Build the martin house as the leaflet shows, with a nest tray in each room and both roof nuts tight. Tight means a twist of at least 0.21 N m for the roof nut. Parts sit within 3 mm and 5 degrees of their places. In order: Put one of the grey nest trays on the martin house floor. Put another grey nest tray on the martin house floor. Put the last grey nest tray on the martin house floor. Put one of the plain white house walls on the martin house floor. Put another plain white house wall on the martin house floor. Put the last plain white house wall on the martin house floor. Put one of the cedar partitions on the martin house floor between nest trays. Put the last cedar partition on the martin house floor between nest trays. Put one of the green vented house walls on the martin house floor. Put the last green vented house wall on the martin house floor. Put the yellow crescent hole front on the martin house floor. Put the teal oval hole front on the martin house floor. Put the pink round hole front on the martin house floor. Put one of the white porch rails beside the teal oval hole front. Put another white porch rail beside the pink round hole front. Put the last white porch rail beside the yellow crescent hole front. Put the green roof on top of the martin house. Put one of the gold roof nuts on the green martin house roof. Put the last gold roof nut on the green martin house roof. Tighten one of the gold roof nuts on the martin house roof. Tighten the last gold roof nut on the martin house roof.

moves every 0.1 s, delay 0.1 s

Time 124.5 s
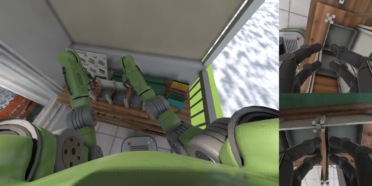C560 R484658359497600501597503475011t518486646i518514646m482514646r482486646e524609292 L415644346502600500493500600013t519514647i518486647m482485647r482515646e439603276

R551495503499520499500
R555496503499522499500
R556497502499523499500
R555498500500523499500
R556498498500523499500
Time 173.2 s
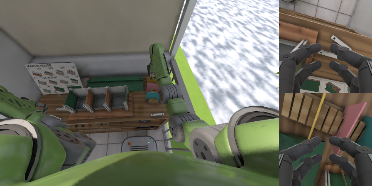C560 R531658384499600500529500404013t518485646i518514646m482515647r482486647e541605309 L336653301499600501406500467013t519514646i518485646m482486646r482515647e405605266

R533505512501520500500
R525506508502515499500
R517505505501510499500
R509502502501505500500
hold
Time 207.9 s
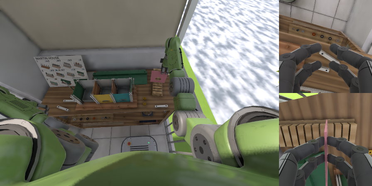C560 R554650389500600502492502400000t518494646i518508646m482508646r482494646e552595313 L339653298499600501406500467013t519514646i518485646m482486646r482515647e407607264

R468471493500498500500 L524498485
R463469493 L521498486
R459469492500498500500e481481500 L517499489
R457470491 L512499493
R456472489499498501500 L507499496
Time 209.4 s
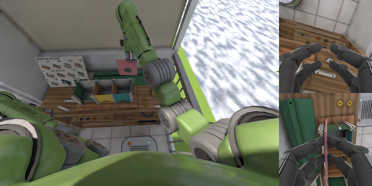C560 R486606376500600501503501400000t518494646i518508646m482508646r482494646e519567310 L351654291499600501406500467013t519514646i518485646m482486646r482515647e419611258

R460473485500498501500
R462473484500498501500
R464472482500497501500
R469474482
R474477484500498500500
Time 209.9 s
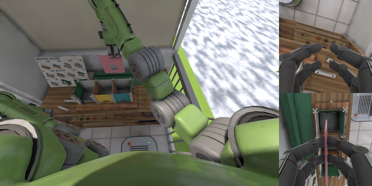C560 R464591368499600501508501400000t518494646i518508646m482508646r482494646e507555309 L351654291499600501406500467013t519514646i518485646m482486646r482515647e420611258

R481482488
R488488492500499501500
R495494496
hold
hold
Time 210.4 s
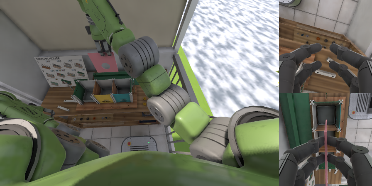C560 R456585364499600501510501400000t518494646i518508646m482508646r482494646e501547308 L351654292499600501406500467013t519514646i518485646m482486646r482515647e420611258

hold
hold
R502499497
hold
L501499498
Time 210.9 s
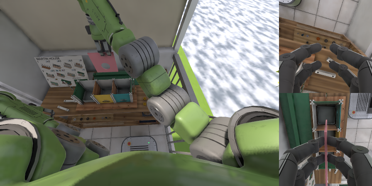C560 R456585364499600501510501400000t518494646i518508646m482508646r482494646e501547308 L351654292499600501406500467013t519514646i518485646m482486646r482515647e420611258

hold
hold
hold
Rt500522487i500468479 B499502500
B497508500
B494517500
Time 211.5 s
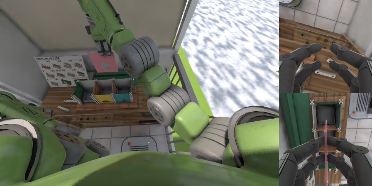C560 R456585364499600501510501400000t518494646i518508646m482508646r482494646e501547308 L351654291499600501406500467013t519514646i518485646m482486646r482515647e419611258

B490527500
B487535501
B485541501
B484545500
B483549500
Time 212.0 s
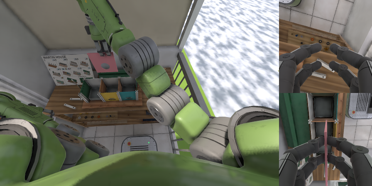C560 R455585363499600501510501400000t518494646i518508646m482508646r482494646e498547307 L350654291499600501406500467013t519514646i518485646m482486646r482515647e417611257

B482551500
B482552500
L502499499 B482550500
B483547501
B485542501
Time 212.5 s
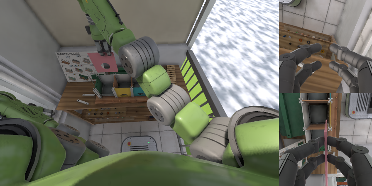C560 R456585364499600501510501400000t518494646i518508646m482508646r482494646e499547307 L351654291499600501406500467013t519514646i518485646m482486646r482515647e418611257

B487536501
B490528500
B493520500
B496511500
hold
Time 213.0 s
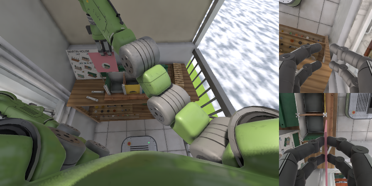C559 R457585364499600501510501400000t518494646i518508646m482508646r482494646e503548309 L352654292500600501406500467013t519514646i518485646m482486646r482515647e422611259

hold
hold
hold
hold
R499499497
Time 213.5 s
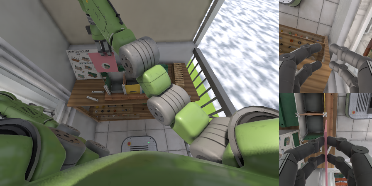C560 R456585364499600501510501400000t518494646i518508646m482508646r482494646e500547308 L351654291499600501406500467013t519514646i518485646m482486646r482515647e419611257

R501502498 L501502499
R503508499e500509501 L502507499e499508501
R504514499e500515501 L503513500e499515501
R504520499e499521501 L502518500e499520501
R502524498e499525501 L501523499e499523501
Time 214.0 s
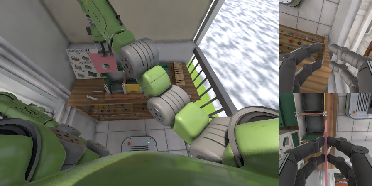C560 R456586364499600501510501400000t518494646i518508646m482508646r482494646e501548308 L351655292500600501406500467013t519514646i518485646m482486646r482515647e420611258

R501524498e499524501 L500524498e499524500
R501521497e499522501 L500522499e499523501
R502521497e499523501 L501521499e499523501
R502522498e499523501 L502521499e499522501
R502520499e499521501 L502520499e499521501
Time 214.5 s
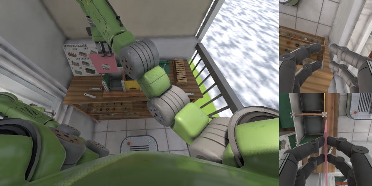C560 R456586364499600501510501400000t518494646i518508646m482508646r482494646e501549308 L351656291499600501406500467013t519514646i518485646m482486646r482515647e420612258

R502519499i500467478e499520501 L502519499e499521501
R502519498e499520501 L501519499e499521501
R502519498e499520501 L501519499e498520501
R502519498e499520501 L501519499e499519501
R502518498e499519501 L501518499e499519501
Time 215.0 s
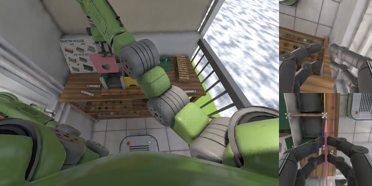C560 R456587364499600501510501400000t518494646i518508646m482508646r482494646e501549308 L351656291499600501406500467013t519514646i518485646m482486646r482515647e420612258

R502518498e499519501 L501518499e499519501
R502517498e499518501 L501517499e499519501
R501515498e499516501 L501514499e498517501
R501510498e499511501 L501509499e498513502
Re500505500 Le498507502
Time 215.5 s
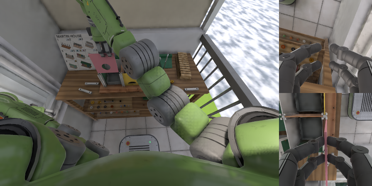C560 R456586364499600501510501400000t518494646i518508646m482508646r482494646e501549308 L351656291499600501406500467013t519514646i518485646m482486646r482515647e420612258

L501500499
hold
hold
hold
R503502500501500501500
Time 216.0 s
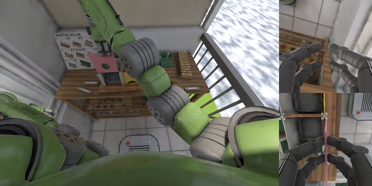C560 R456586364499600501510501400000t518494646i518508646m482508646r482494646e501548308 L351655291499600501406500467013t519514646i518485646m482486646r482515647e419612258

R505504500502501501500
R505505500502501501500
R503505500
R502506500501500500500
R502507499
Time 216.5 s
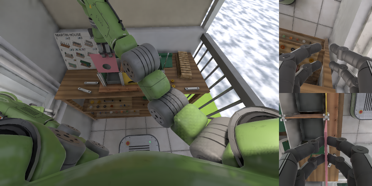C560 R457589365498600503509504400000t518494646i518508646m482508646r482494646e502553308 L351655291499600501406500467013t519514646i518485646m482486646r482515647e419612258

R501507499
R501507499
R501508498
R502506498
R502503498
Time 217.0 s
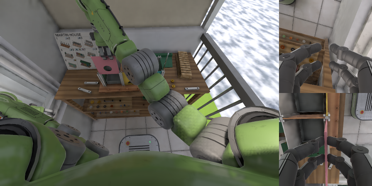C560 R457593365498600504509504400000t518494646i518508646m482508646r482494646e502557307 L351655291499600501406500467013t519514646i518485646m482486646r482515647e419612258

hold
hold
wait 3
R503499499
hold
hold
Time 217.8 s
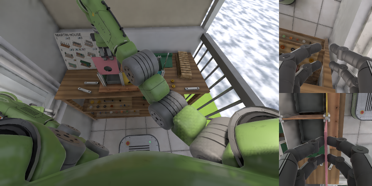C560 R457593365498600504509504400000t518494646i518508646m482508646r482494646e502557307 L351655291499600501406500467013t519514646i518485646m482486646r482515647e420612258

Rt500521488i500467477
hold
R502504498
R502511498
R501521498
R501529498
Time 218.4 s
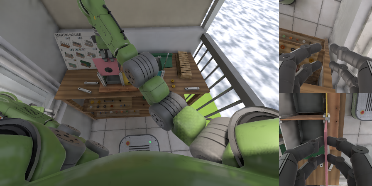C560 R457597365498600504509504400000t518494646i518507645m482508646r482494646e502560307 L351655291499600501406500467013t519514646i518485646m482486646r482515647e420612258

R501537498e501530498
R500543499e501531498
R499542499
R499536498
R500527497
